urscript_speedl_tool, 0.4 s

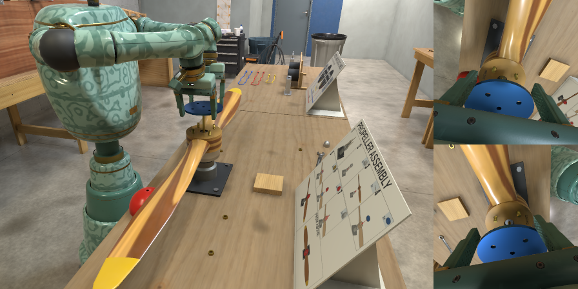R -55 318 851, 7 98 20, -96 1 27, 88. L -33 316 955, -1 98 -18, 99 -1 -13, 88. Base. Camera 1433, 0 44 90, 100 0 0

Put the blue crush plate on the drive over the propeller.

speedl(in_tool([0.002, 0.000, 0.007, 0.00, -0.01, 0.00]), a=5) # right
rq_move(53) # right
speedl(in_tool([0.001, 0.000, 0.010, 0.00, 0.00, 0.00]), a=5) # left
rq_move(53) # left
set_base([0.000, 0.000, 0.000])
